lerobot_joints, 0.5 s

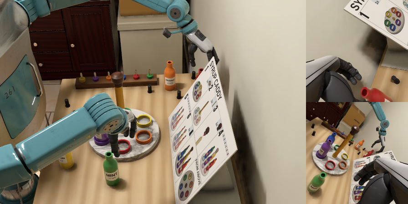R joints 91 43 -76 89 109 -72 -40, 510 -145 247, 0 0 -100, 11 99 0, 59, tips 15 10 124, 21 84 125, 4 84 125. L joints 102 47 -117 60 113 -36 -12, 648 387 145, 0 0 -100, -96 28 0, 48, tips 15 -15 124, 24 -78 126, 6 -78 125. Torso joints 327. Base. Camera 789 -874 1026, -20 74 -64, 97 23 -4
{"right_j1.pos": 91.3, "right_j2.pos": 42.8, "right_j3.pos": -75.8, "right_j4.pos": 88.8, "right_j5.pos": 109.3, "right_j6.pos": -71.5, "right_j7.pos": -40.0, "right_grip.pos": 62, "right_thumb_x.pos": 15.3, "right_thumb_y.pos": 9.6, "right_thumb_z.pos": 124.1, "right_index_x.pos": 21.1, "right_index_y.pos": 83.7, "right_index_z.pos": 125.4, "right_middle_x.pos": 4.1, "right_middle_y.pos": 84.1, "right_middle_z.pos": 125.1, "left_j1.pos": 102.0, "left_j2.pos": 47.4, "left_j3.pos": -116.9, "left_j4.pos": 59.5, "left_j5.pos": 113.1, "left_j6.pos": -36.1, "left_j7.pos": -12.4, "left_grip.pos": 50, "left_thumb_x.pos": 15.3, "left_thumb_y.pos": -15.2, "left_thumb_z.pos": 124.5, "left_index_x.pos": 23.9, "left_index_y.pos": -78.5, "left_index_z.pos": 125.7, "left_middle_x.pos": 6.5, "left_middle_y.pos": -78.3, "left_middle_z.pos": 125.4, "t1.pos": 326.8, "forward.pos": 0.0, "left.pos": 0.0, "turn_left.pos": 0.0}

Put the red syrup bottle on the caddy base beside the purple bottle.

{"right_j1.pos": 91.4, "right_j2.pos": 42.8, "right_j3.pos": -75.8, "right_j4.pos": 88.8, "right_j5.pos": 109.3, "right_j6.pos": -71.5, "right_j7.pos": -40.0, "right_grip.pos": 62, "right_thumb_x.pos": 15.1, "right_thumb_y.pos": 10.1, "right_thumb_z.pos": 124.1, "right_index_x.pos": 21.0, "right_index_y.pos": 83.9, "right_index_z.pos": 125.4, "right_middle_x.pos": 4.1, "right_middle_y.pos": 83.9, "right_middle_z.pos": 125.1, "left_j1.pos": 98.7, "left_j2.pos": 46.7, "left_j3.pos": -115.9, "left_j4.pos": 58.1, "left_j5.pos": 113.1, "left_j6.pos": -33.9, "left_j7.pos": -13.3, "left_grip.pos": 39, "left_thumb_x.pos": 15.4, "left_thumb_y.pos": -19.0, "left_thumb_z.pos": 124.3, "left_index_x.pos": 23.8, "left_index_y.pos": -74.8, "left_index_z.pos": 125.5, "left_middle_x.pos": 6.5, "left_middle_y.pos": -75.1, "left_middle_z.pos": 125.4, "t1.pos": 326.8, "forward.pos": 0.1, "left.pos": 0.0, "turn_left.pos": 0.0}
